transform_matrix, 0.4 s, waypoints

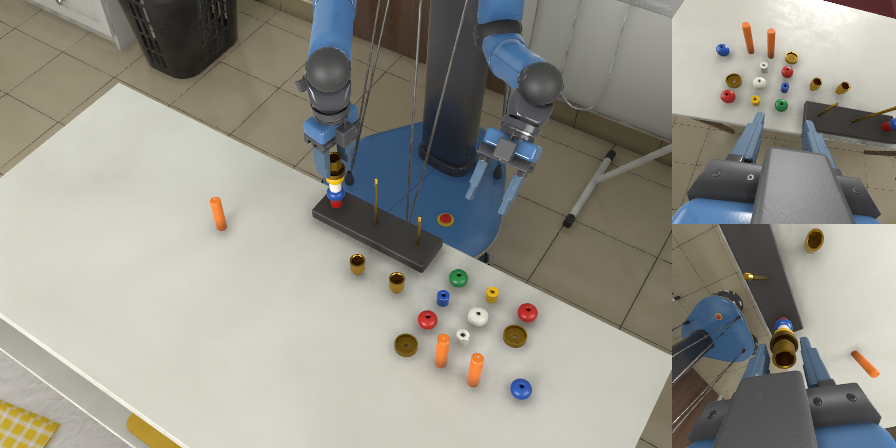R 561 183 151, 0 0 -100, 100 -5 0, 45. L 453 459 149, 70 9 -71, 13 -99 0, 54. Camera 1276 889 1217, -44 -44 -78, -67 74 -4
right matrix: 0.048 0.999 0.004 0.561 0.999 -0.048 0.000 0.183 0.001 0.004 -1.000 0.151; gripper: 0.045
left matrix: 0.699 0.129 0.703 0.453 0.091 -0.992 0.091 0.459 0.709 0.000 -0.705 0.149; gripper: 0.054

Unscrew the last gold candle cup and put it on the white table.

right matrix: 0.517 0.856 0.004 0.561 0.856 -0.517 -0.002 0.183 0.000 0.004 -1.000 0.151
left matrix: 0.699 0.131 0.703 0.453 0.092 -0.991 0.093 0.459 0.709 0.000 -0.705 0.149
